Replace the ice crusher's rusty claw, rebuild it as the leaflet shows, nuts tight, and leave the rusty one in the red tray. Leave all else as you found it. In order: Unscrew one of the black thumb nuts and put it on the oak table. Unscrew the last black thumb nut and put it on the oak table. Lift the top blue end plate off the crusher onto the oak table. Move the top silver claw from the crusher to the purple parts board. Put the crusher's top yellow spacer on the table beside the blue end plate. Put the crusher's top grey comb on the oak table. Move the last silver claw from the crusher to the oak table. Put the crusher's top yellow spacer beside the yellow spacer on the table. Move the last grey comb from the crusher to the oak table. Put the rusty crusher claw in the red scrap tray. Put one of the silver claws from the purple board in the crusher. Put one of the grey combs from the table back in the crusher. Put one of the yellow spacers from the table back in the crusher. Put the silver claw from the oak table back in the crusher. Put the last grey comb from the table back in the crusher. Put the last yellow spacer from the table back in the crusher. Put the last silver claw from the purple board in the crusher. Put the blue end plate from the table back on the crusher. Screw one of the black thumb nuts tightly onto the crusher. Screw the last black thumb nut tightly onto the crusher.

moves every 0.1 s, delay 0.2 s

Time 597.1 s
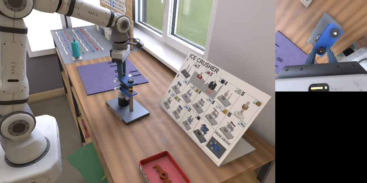C533 R483617460500600500484500401035e412526407

R500500500500445500500
R500500500500446500500
R499500500499446499500
R500499500499446499500
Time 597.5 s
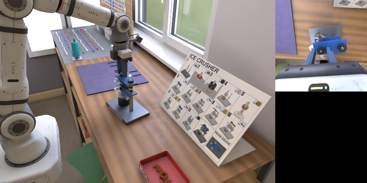C533 R483617460500600500562500421035e412526407

R500500500500445500500
R500500500500445500500
R500500500499446500500
R500500500499446499500
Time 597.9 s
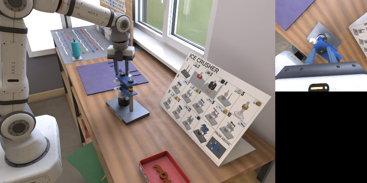C533 R483617460500600500600500492035e412526407

R500500500500445500500
R500499499500445500500
R500500500500446499500
R500500500500446499500
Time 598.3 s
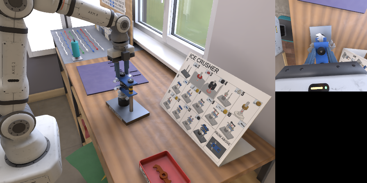C533 R482617460500600500574500567035e412526407

R500499500499446500500
R500499500499445500500
R500500500500457500500
R500500500500480500500
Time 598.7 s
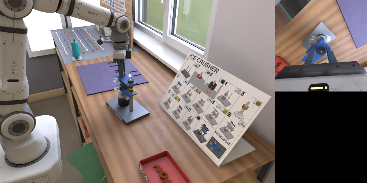C533 R483617460500600500501500600035e412526407

R500500500
R500500500500500500500
R500500500500500500465
hold
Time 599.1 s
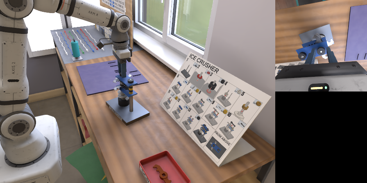C533 R483617460500600500463500593035e412526407

R500500500
hold
hold
hold
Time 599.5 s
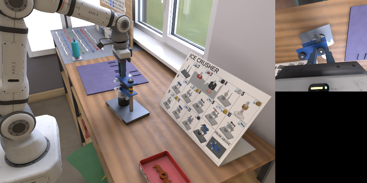C533 R483617460500600500463500593026e412526407

R499500500500512500500
R499500500501534500500
R499500499501550500500
R499500499501555500500
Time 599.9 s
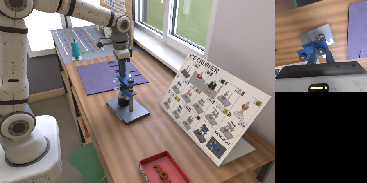C533 R483617460500600500476500597025e412526407

R500500499501555500500
R499500499501555500500
R499500499501555500500
R499500499501555500500
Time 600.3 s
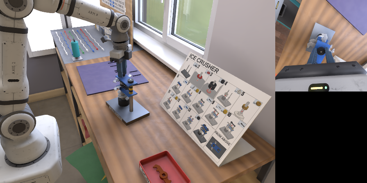C533 R483617460500600499554500584025e412526407

R499500499501555500500
R499500499501555500500
R499500499501555500500
R499500499501555500500
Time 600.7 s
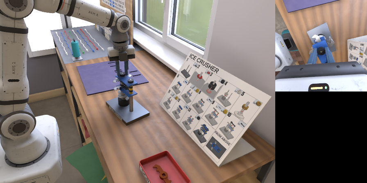C533 R483617460500600499598500517025e412526407

R499500499501555500500
R499500499501555500500
R499500499501555501500
R499500499501555501500
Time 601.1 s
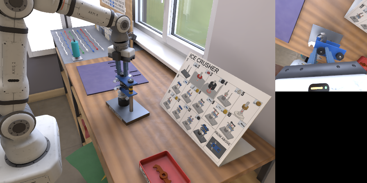C533 R483617460500600500580500440025e412526407

R499500499501555501500
R499500499501555501500
R499500499501555500500
R499500499501555500500
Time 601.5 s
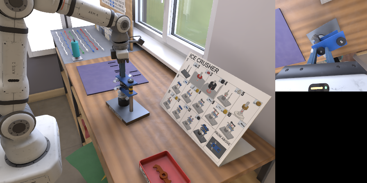C533 R483617460500600499510499401025e412526407

R499500499501555501500
R499500500501555500500
R499500500501555500500
R499500500501555500500
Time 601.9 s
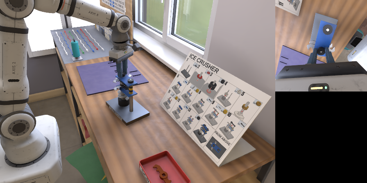C533 R483617460500600499434499425025e412526407

R499500500501555500500
R499500500501555500500
R499500500501555500500
R499500500501555499500
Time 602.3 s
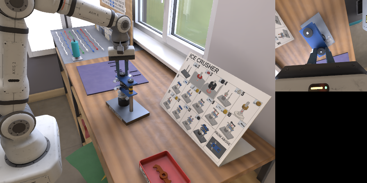C533 R483617460499600499400499497025e412526407

R499500500501542499500
R499499500501520500500
hold
hold
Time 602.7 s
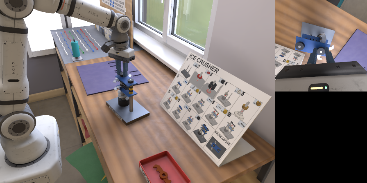C533 R483617460500600500421500561025e412526407

R499499500500500500514
R499499500500500500510
hold
hold
R500500500500496500500
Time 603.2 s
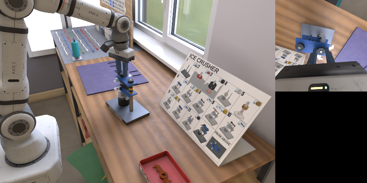C533 R483617460500600500422500562030e412526407

R501500500500477500500
R500500500500457500500
R500500500500448500500
R500500500500446500500
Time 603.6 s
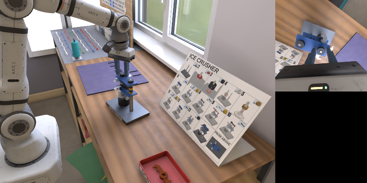C533 R483617460500600500409500542035e412526407

R500500500500446499500
R500500500500446499500
R500500500499446500500
R500500500499446500500
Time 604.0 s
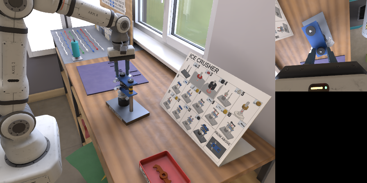C533 R483617460500600500407500464035e412526407

R500500500500446500500
R500499499500447500500
R500500499499447500500
R500500500499446499500
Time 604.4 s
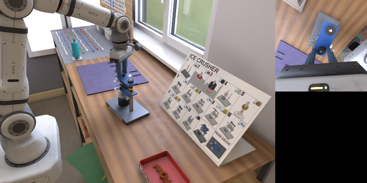C533 R483617460500600500463500407035e412526407

R500500500500446500500
R500499500500446500500
R500500500500446500500
R499500500499446500500
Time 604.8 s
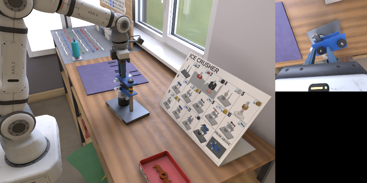C533 R483617460500600500541500409035e412526407

R500500500499446499500
R500500500500450499500
R500500500500469500500
R500499500500489500500
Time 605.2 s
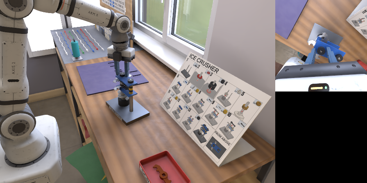C533 R483617460500600500594500467035e412526407

R500500500500498500500
R500500500500500500465
R500500500
hold
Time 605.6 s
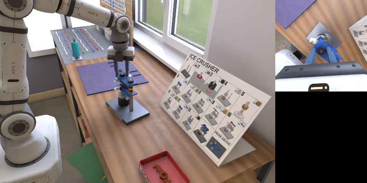C533 R482617460500600500599500486035e412526407

hold
R499500500500504500500
R499500500500522500500
R499500500500542500500
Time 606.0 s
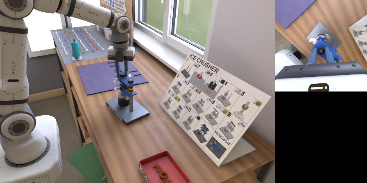C533 R483617460500600500599500485025e412526407

R499500500500551501500
R499500500501553501500
R499500500501554500500
R499500500501553500500
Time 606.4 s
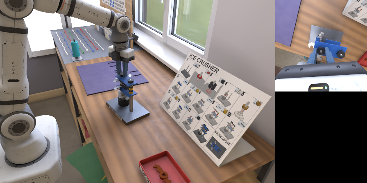C533 R483617460500600500572500431025e412526407

R500500500501553501500
R500500500501553501500
R500500499501553500500
R500500499501553500500
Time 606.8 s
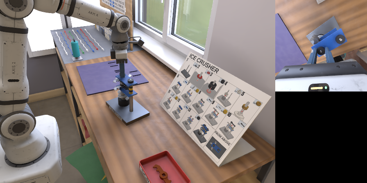C533 R483617460500600499500499400025e412526407

R500500499501553500500
R500500499501553500500
R499500499501553500500
R499500499501553500500
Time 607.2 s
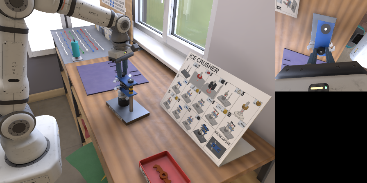C533 R483617460500600499428499430025e412526407

R499500499501553500500
R499500499501553500500
R499500499501553500500
R499500499501550500500
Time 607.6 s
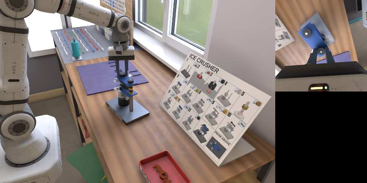C533 R483617460500600500400500503025e412526407

R499500499500532500500
hold
R500500500500503500500
hold
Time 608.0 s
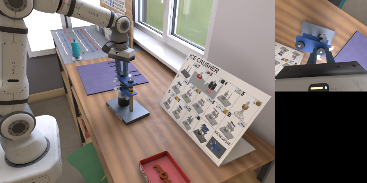C533 R483617460500600500417500555026e412526407

R500500500500501500514
R500500500500501500513
hold
hold
R500498500
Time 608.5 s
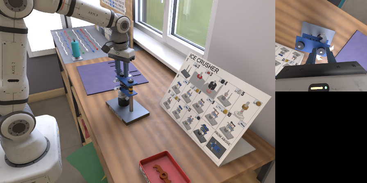C533 R483617460500600500417500556035e412526407

R500493500
R499486500500500500540
R498475499500498500540
R496465497500495500540
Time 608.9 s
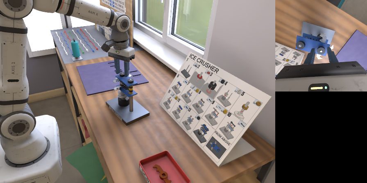C533 R483615460500600500417500556039e412526407

R487462491500492500540
R476464483500489500540
R467472477500487500540
R463480474500487500540
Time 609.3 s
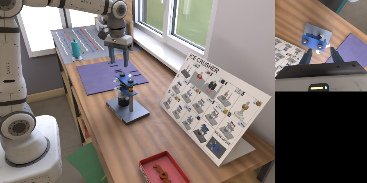C533 R479601457500600500413500549064e406524403

R464485475499487500533
R468487477499487501500
R477491483500487501500
R486495490500488500500
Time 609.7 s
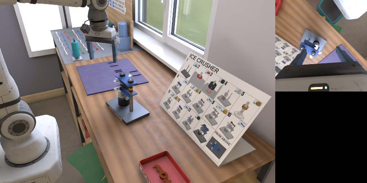C533 R463592446501600500405501530100e391523391

R494498496499492500500
hold
R500500500
hold
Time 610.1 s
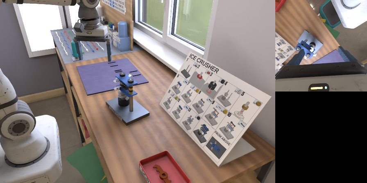C533 R458590443500600500401500516110e384523385

hold
hold
hold
hold
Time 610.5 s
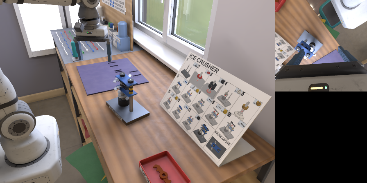C533 R458590443500600500401500516110e384523385

hold
hold
hold
hold
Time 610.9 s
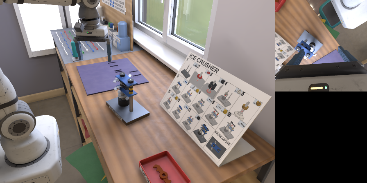C533 R458590443500600500401500516110e384523386

hold
hold
hold
hold
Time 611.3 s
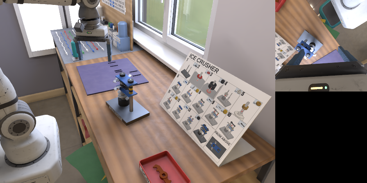C533 R458590443500600500401500516110e384523386

done
